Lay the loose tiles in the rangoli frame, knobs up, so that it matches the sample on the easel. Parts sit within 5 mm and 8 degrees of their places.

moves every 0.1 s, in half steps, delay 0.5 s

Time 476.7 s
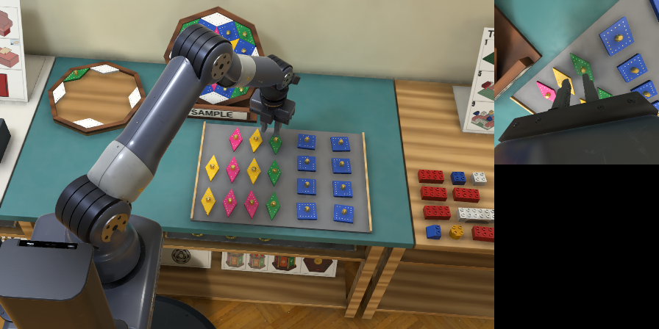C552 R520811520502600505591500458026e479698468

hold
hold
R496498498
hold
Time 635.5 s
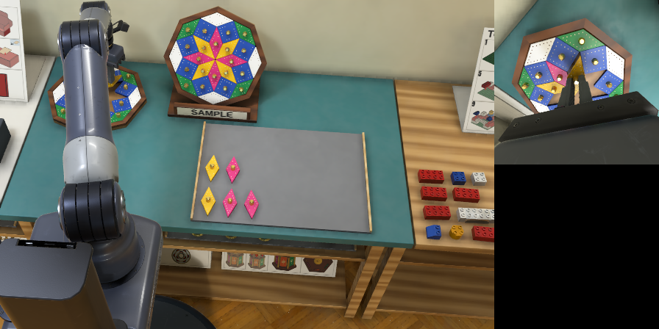C552 R403813568500600499592500461011e415715494

hold
R503496497
R504496499
hold
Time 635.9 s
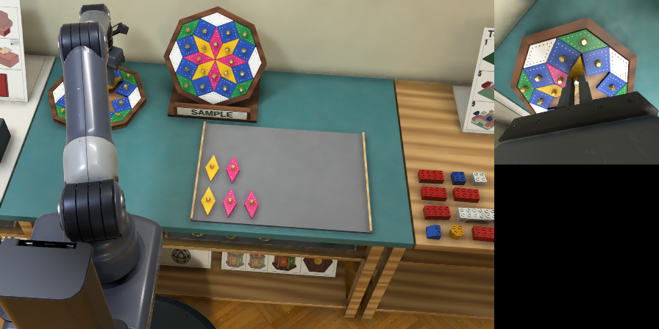C552 R403815568500600500592500461011e414716495

hold
hold
R500504494
R499508493500502500500
R499510493
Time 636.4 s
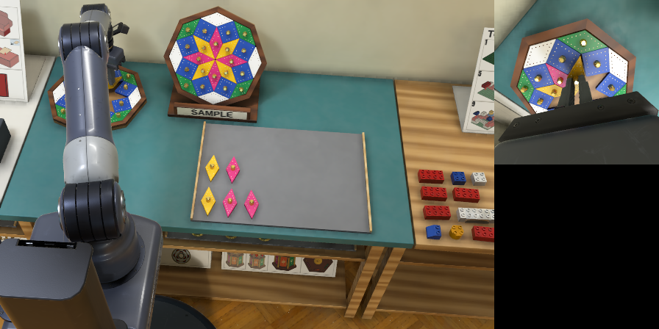C552 R403815569500600500592500461011e414716495

R500512497
R501512499
R503510500
R504506499
hold
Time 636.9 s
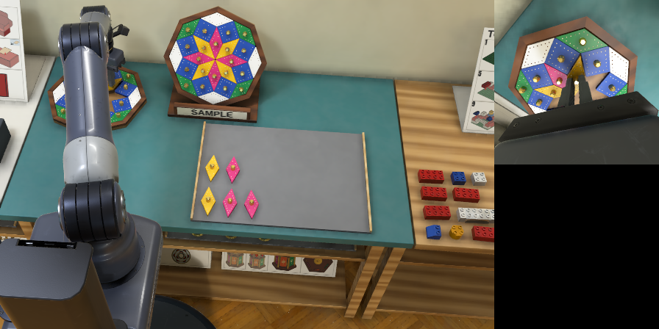C552 R403816568500600500592500460011e414716495

hold
hold
R501498499500500500514
R501498499500500500511
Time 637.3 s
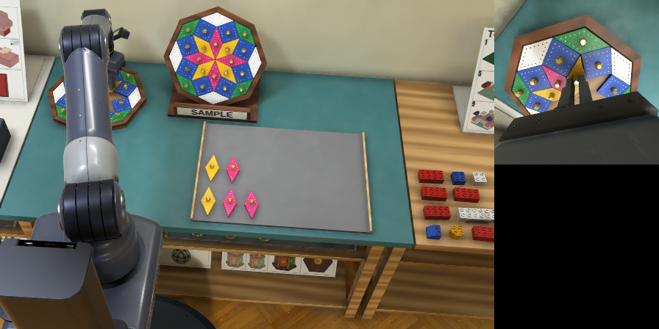C552 R403819568500600500592500460011e414718495

hold
hold
R501490499
R503476500
R507466493501502501500
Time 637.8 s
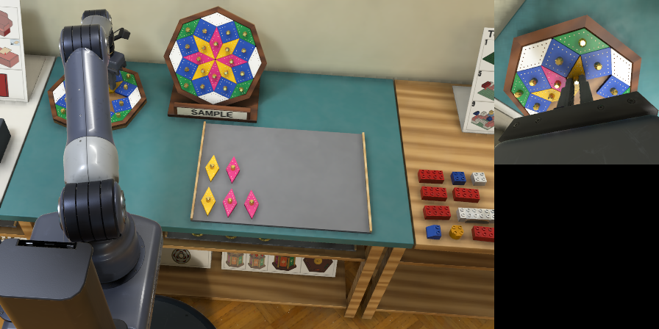C552 R403819568500600500592500460018e414718495

R517468483500504500500
R527468468500506500504
R538468450500508500500
R551474431500510500500
